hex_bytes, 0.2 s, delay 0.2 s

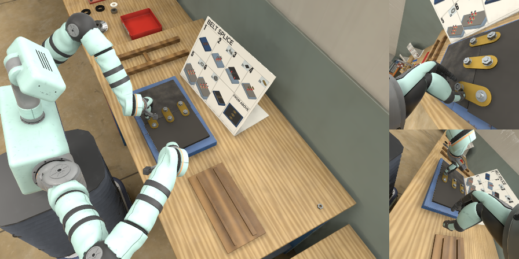R -72 888 467, 0 100 0, -3 0 100, 17, tips 13 19 105, 13 60 105, 5 36 62. L -181 976 727, 1 100 0, -18 0 -98, 19, tips 13 -18 104, 13 -62 105, 6 -37 62. Base. Camera 1887, 0 83 55, 100 0 0

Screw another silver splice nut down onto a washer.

800800800800800800CA5800800800800800800800800800800800800800800800D7D8007E680080080D800800800800800800800
